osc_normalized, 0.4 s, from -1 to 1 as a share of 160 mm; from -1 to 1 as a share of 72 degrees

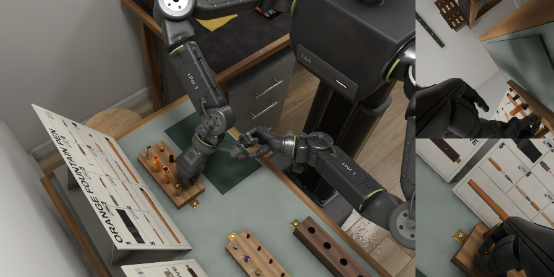R 515 -56 40, 0 0 -100, 100 1 0, 0, tips 13 33 104, 14 48 105, 6 37 54, -8 33 49, -18 33 44. L 386 -22 103, 96 -26 -14, 26 97 0, 11, tips 12 -23 104, 13 -56 105, 5 -37 62, -8 -34 55, -18 -33 50. Base. Camera 791 344 917, -37 -45 -81, -78 63 0

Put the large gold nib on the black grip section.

[-0.001, -0.004, 0.180, 0.000, 0.000, 0.000, 1.00, 0.000, 0.000, 0.000, 0.000, 0.000, 0.000, 0.000, 0.006, -0.004, 0.000, 0.006, -0.004, 0.000, 0.000, 0.000, 0.000, 0.000, 0.000, 0.000, 0.000, 0.000, 0.74, 0.000, 0.000, 0.000, 0.000, 0.000, 0.000, 0.000, 0.000, 0.000, 0.000, 0.000, 0.000, 0.000, 0.000, 0.000, 0.000, 0.000, 0.000]
